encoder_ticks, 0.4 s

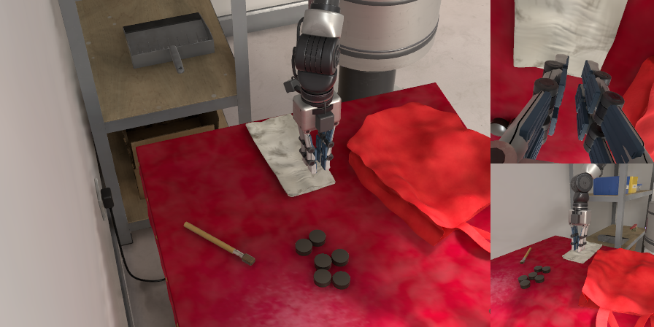R joints -59 58 78 3 39 -40, 332 511 69, 2 9 -100, -99 -11 -3, 17. Torso joints 15. Camera 721 1575 1233, -15 -68 -72, -96 26 -4
1382,2707,2940,2084,2488,1590,17,15

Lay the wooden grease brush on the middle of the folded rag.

1458,2732,2900,2261,2352,1482,47,15
